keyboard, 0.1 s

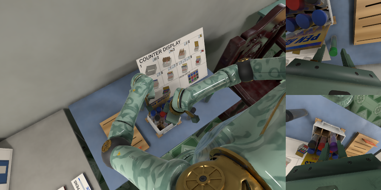R 107 758 322, -15 99 6, -36 0 -93, 24. L -18 784 427, -3 99 17, -99 0 -16, 50. Base. Camera 893, -1 86 51, 100 2 0

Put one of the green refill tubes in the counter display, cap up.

R> f8 x24 L> s1 x40
